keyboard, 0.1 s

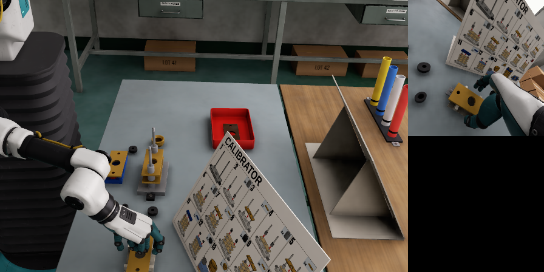R -136 836 698, 0 100 0, 100 0 -2, 68, tips 15 5 124, 23 89 126, 6 89 125, -10 40 66, -22 39 60. Base. Camera 1683, 2 58 81, 100 -3 0

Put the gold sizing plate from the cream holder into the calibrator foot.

> d1 w1
